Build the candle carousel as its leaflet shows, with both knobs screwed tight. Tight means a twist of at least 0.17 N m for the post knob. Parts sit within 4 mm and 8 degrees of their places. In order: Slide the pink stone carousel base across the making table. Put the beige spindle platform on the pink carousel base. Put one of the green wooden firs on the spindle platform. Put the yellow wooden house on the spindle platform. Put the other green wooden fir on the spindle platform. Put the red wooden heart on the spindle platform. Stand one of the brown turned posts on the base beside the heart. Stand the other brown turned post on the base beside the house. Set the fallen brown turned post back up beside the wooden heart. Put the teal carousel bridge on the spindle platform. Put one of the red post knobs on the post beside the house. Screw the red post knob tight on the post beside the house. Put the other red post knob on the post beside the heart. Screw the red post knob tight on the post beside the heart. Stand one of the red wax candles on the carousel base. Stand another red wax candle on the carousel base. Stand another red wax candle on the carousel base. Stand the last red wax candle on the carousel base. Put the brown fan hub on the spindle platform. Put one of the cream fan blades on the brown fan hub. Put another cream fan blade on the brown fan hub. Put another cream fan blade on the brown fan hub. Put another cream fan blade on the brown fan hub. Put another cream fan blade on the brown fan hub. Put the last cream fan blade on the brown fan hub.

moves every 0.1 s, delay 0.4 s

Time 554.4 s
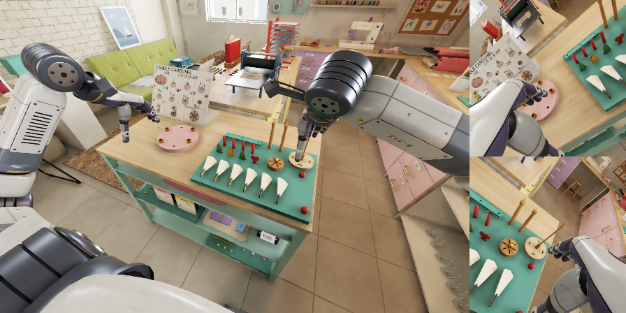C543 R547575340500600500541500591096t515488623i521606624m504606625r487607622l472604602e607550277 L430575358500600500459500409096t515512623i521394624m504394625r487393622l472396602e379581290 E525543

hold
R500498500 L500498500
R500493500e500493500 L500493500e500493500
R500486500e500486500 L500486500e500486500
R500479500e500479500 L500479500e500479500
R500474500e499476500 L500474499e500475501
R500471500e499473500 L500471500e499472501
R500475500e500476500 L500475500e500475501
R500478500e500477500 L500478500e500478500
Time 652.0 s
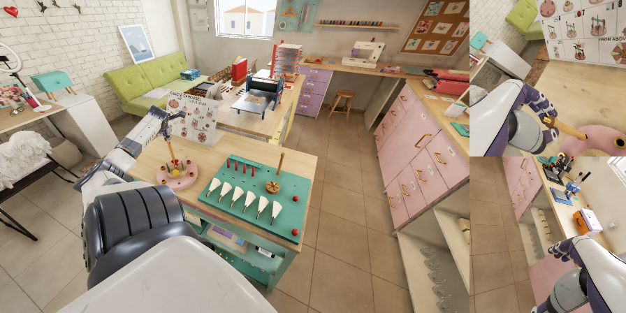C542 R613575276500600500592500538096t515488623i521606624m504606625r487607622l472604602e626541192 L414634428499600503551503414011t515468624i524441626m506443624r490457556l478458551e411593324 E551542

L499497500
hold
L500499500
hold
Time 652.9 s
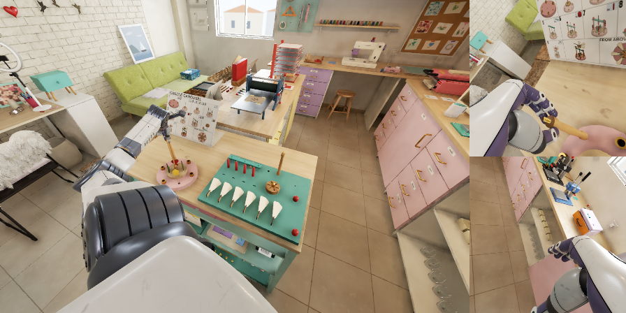C542 R613575276500600500592500538096t515488623i521606624m504606625r487607622l472604602e626541191 L413633428499600503551503414011t515468624i524441626m506442625r490457556l478458551e411592324 E551542

L500501500501500501500
L500502500
L500503499500500500500
L500503499
L500504500
L500506500
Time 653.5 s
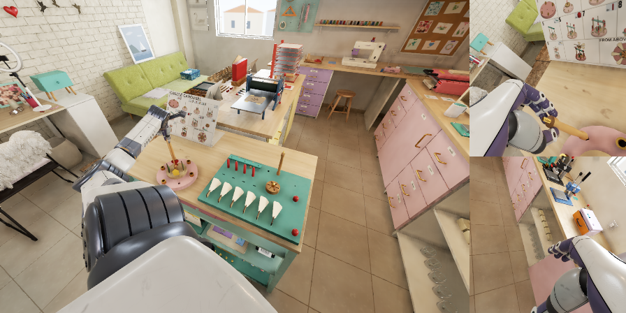C542 R613575276500600500592500538096t515488623i521606624m504606625r487607622l472604602e626541191 L413633428498600504550504414011t515468624i524441626m506442625r490457556l478458551e411592323 E551542

L500500500t503490497i498508497m500503498
Lt503489497i498509497m500504498
hold
Lt502489497m500503498
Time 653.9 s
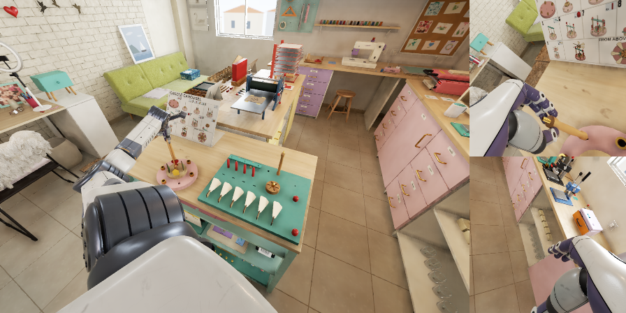C542 R613575276500600500592500538096t515488623i521606624m504606625r487607622l472604602e626541192 L413634428498600504550504413011t515468624i524441626m506443625r490457556l478458551e411593324 E551542

hold
hold
L500498500t502491497i498507497m500502499
L500497500
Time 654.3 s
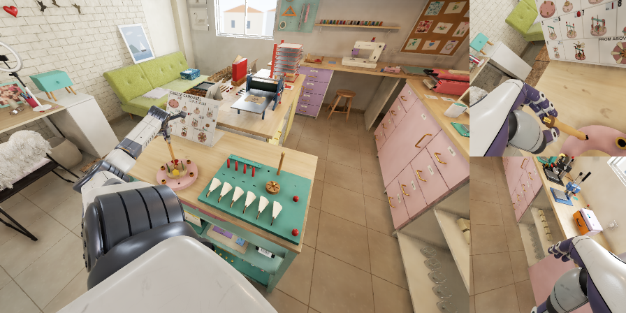C542 R613575276500600500592500538096t515488623i521606624m504606625r487607622l472604602e626541191 L413634428498600503550504413011t515468624i524441626m506443624r490457556l478458551e411593323 E551542

Lt502491498
hold
hold
L500499500500499498500
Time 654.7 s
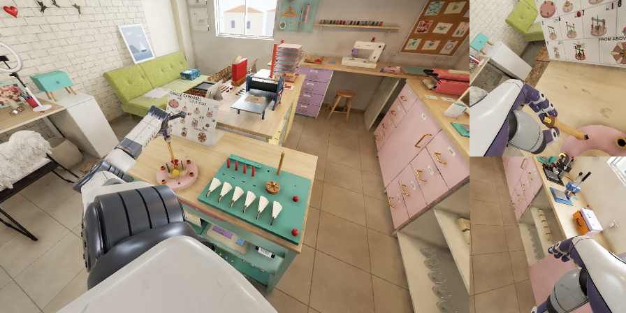C542 R613575276500600500592500538096t515488623i521606624m504606625r487607622l472604602e626541191 L413633428498600503550504414011t515468624i524441626m506443624r490457556l478458551e411593323 E551542

L500499501500499496500
L500499501500499496500
hold
hold
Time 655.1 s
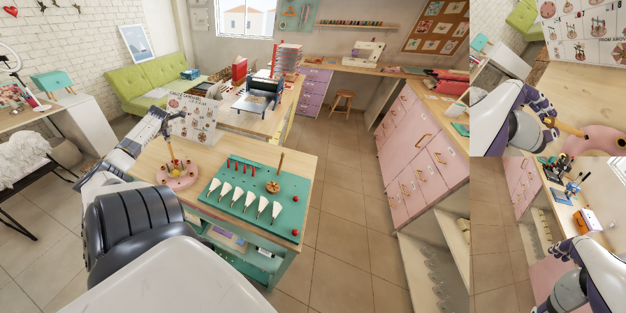C542 R613575276500600500592500538096t515488623i521606624m504606625r487607622l472604602e626541191 L414633428498600503550504414011t515468624i524441625m506443624r490457556l478458551e411593323 E551542

hold
L499501500498500499500
L499501500496501498500
hold
hold
